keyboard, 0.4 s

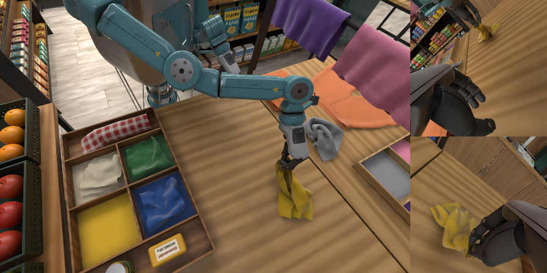R 270 512 244, 0 100 -1, 17 -1 -99, 0, tips 14 43 123, 24 52 125, 3 51 124. L 117 526 568, 7 100 -6, -71 9 70, 30, tips 15 -24 124, 21 -70 125, 4 -69 125. Base. Camera 1379, 3 85 53, 100 -4 0

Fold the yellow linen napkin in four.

R> a5 r13 s1 q1
